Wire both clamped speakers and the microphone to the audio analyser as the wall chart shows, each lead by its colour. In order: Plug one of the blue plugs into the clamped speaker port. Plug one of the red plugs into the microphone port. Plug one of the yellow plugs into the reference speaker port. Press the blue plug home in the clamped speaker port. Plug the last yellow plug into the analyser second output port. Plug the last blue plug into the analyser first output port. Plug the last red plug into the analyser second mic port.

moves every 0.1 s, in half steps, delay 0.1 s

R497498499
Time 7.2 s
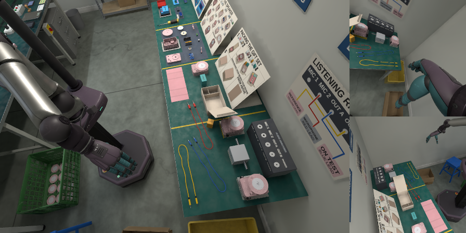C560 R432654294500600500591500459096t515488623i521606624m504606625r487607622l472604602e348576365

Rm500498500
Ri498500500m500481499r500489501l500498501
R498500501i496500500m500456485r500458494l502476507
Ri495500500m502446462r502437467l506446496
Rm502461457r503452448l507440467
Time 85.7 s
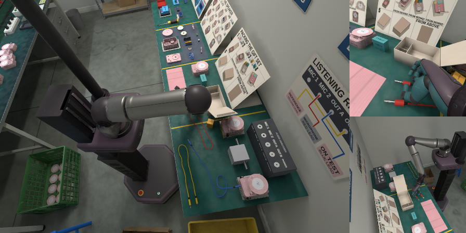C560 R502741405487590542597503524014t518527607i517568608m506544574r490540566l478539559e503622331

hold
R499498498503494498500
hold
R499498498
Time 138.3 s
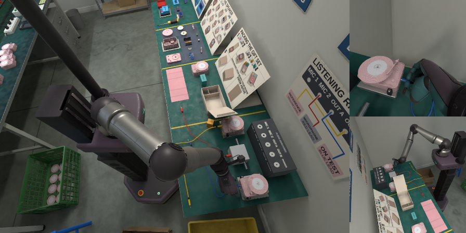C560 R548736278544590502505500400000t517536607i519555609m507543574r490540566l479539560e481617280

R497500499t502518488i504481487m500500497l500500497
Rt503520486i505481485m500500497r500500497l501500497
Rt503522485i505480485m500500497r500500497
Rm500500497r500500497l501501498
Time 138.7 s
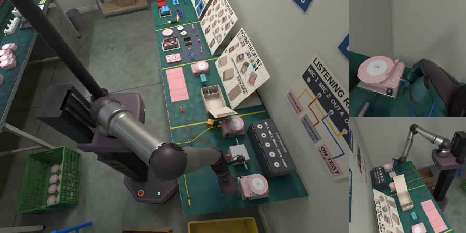C560 R548736278544590502505500400000t518535607i519555608m507543571r490540563l479539556e481617280

Rm500500497r500500497l500500498
Ri505479485m500500497r500500497l500500498
hold
Rm500500497r500501498l500501498
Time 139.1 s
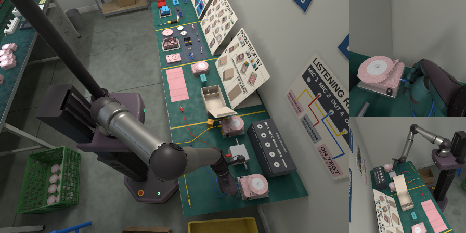C560 R548736278544590502505500400000t518535607i519554609m507544567r490540559l479539554e481617280

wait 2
Ri505480484m500501498r499501499l500501499
R499500503
R502500503
Rr500501499l500501499
R505500504
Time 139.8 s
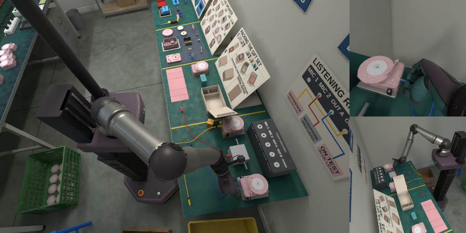C560 R548736278544590502505500400000t518535607i519554609m507545563r490541557l478541551e481617280

R507500503
R509500503
R509500503500500500500
R511500505
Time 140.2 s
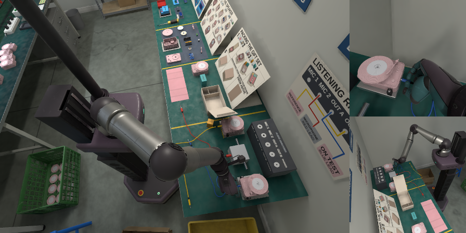C560 R548737278544590502505500400000t517536607i519554609m507545563r490542556l478542551e481618280

hold
hold
hold
R508500504
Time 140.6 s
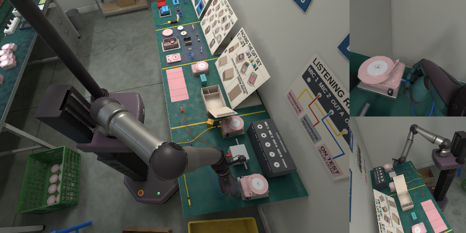C560 R549737278544590502505500400000t516536607i519554609m507545563r490542556l478542551e482618281

hold
hold
R509500503
R511500505
R513500506
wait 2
R512502507
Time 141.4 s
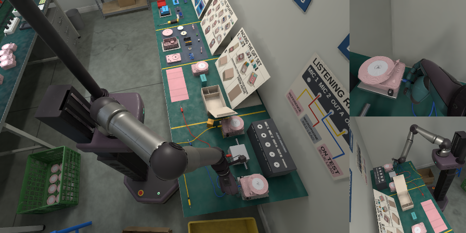C560 R549736278544590502505500400000t515536607i519555609m507545563r490542556l478542551e482618281

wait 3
R512504504
hold
R512506504
R511506505
